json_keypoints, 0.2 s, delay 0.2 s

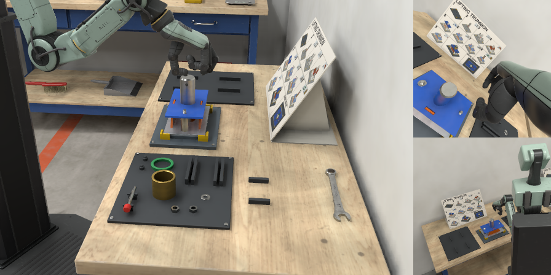R 591 158 1046, 8 1 -100, 84 53 7, 17, tips 22 31 129, 23 82 131, 8 52 90, -13 48 80. Base. Camera 1238 -874 1512, -45 76 -47, 86 51 1
{"arm": {"points": [581.4, 157.4, 1165.6, 574.8, 148.3, 1044.7, 606.2, 168.0, 1047.2], "thumb": [22.2, 30.8, 128.7], "index": [22.7, 81.8, 130.8], "middle": [8.0, 52.2, 89.8], "ring": [-13.5, 48.4, 79.5]}, "base": [0.0, 0.0, 0.000]}

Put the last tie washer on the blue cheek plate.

{"arm": {"points": [644.2, 77.5, 1136.5, 635.3, 69.2, 1015.7, 669.1, 83.8, 1017.9], "thumb": [22.2, 30.6, 128.7], "index": [22.3, 81.9, 130.8], "middle": [8.0, 52.2, 89.9], "ring": [-13.5, 48.4, 79.6]}}
